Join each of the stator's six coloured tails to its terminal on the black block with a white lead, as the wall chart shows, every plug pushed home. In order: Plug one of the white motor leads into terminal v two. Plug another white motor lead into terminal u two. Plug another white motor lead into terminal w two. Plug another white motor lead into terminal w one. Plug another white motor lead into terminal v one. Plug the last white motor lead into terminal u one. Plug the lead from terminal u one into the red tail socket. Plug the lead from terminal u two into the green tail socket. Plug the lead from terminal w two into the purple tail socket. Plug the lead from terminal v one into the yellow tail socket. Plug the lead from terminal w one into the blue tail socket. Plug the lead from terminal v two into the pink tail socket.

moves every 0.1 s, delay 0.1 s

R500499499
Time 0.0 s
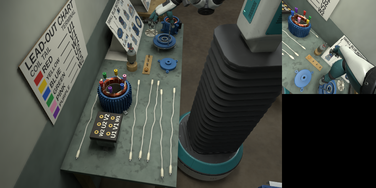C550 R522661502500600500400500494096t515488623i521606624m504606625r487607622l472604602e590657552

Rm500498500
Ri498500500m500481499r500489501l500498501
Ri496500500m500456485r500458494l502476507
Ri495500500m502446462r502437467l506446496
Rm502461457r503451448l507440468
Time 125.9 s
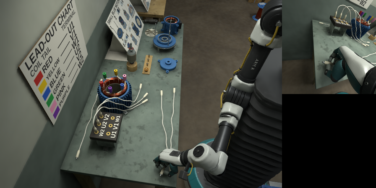C550 R516722333478595479424497565002t518534606i519557608m507544567r490542560l478540555e594671392

R501498500
hold
R501496500501500500500t500503498i501496498
R500491501503499500500t500504498i501495498m500500498r500500498l501501498
R499484502507497500500t500505498i501494498m500500497
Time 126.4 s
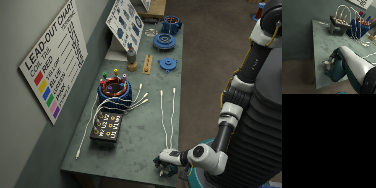C550 R516721333478595479424496564001t518534606i519557608m507544567r490542560l478540555e594671392

R498477503511495499500r500501497l500501498
R496471504513493499500m500501498l500501498
R494468506515492499500t500506497
R492470508516492499500
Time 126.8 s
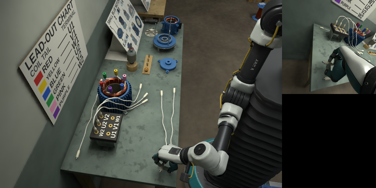C550 R515713335480598492419488557001t518534606i519556608m507545564r490543557l478541552e592671390

R490474509516492499500
R488479510516492500500
R487483512516492500500
R486485513516492499500
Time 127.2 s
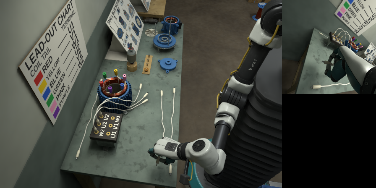C550 R510703340481598511413478544001t518534606i519556608m507545563r490543556l478542551e588670389

R485485514516492499500
R485486514516491499500
R486487514516491500500
R486487513516492500500
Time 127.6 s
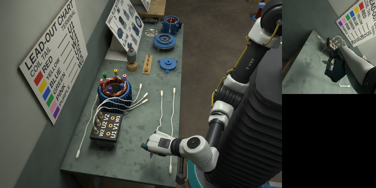C550 R504698346480593530408471528001t518534606i519556608m507545563r490543556l478542551e583669390

R486487512516492500500
R486487512516492499500
R486487513516492499500
R485487513516492499500
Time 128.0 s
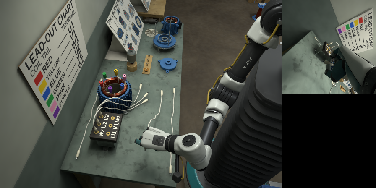C550 R498693352476585547406468511001t518534606i519556608m507545563r490543556l478542551e579668392

R484488513515492500500
R485489514515492500500
R485490515516491500500
R484491517516491499500
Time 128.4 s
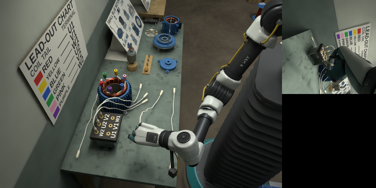C550 R491689358471573561405468493001t518535606i519556608m507545563r490543556l478542551e575667394

R482493519516492499500
R480495521516492499500
R479496522516492499500
R479496522516491500500
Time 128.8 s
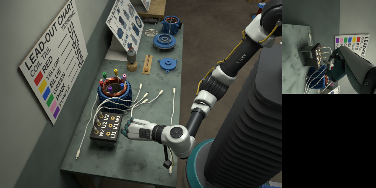C550 R483686366464559572407473476001t518535606i519556608m507545563r490543556l478542551e570666401

R480495522516491500500
R481495522516492499500t501505498i501494497m500500499
R480496522515492499500
R480497522515492499500
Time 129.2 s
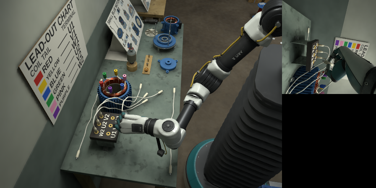C550 R474684375456543579410482460001t518535606i519556608m507545563r490543556l478542551e566664409

R480498522516491500500
R481499521515492500500
R482502520512493499500
R485503516509495499500
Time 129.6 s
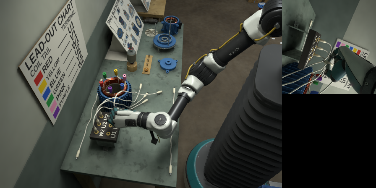C550 R466684384448527581415492448001t518535606i519556608m507545563r490543556l478542551e561661417

R490504511506497500500
R495502506504498500500
hold
hold
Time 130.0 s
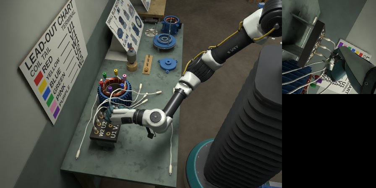C550 R461685388444520580417497444001t518535606i519556608m507545563r490543556l478542551e559659421

hold
R501501500500500501500
R501503500501500501500
R501507500502501502500
